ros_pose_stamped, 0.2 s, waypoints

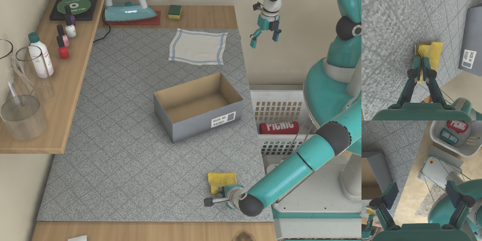R 391 -201 229, 0 0 -100, -90 -43 0, 96. L 586 381 30, 23 -64 -74, 9 -74 67, 4. Camera 738 1081 1151, 0 -68 -74, -100 0 1
right_pose: {position: {x: 0.3909, y: -0.2009, z: 0.2286}, orientation: {x: -0.846, y: 0.534, z: 0.001, w: 0.001}}
right_gripper: {position: 0.0959}
left_pose: {position: {x: 0.5864, y: 0.3805, z: 0.0304}, orientation: {x: 0.928, y: 0.084, z: 0.095, w: 0.351}}
left_gripper: {position: 0.0036}

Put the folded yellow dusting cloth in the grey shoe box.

right_pose: {position: {x: 0.3907, y: -0.2010, z: 0.2286}, orientation: {x: -0.846, y: 0.534, z: 0.001, w: 0.001}}
left_pose: {position: {x: 0.5865, y: 0.3810, z: 0.0280}, orientation: {x: 0.928, y: 0.084, z: 0.095, w: 0.352}}
left_gripper: {position: 0.0000}
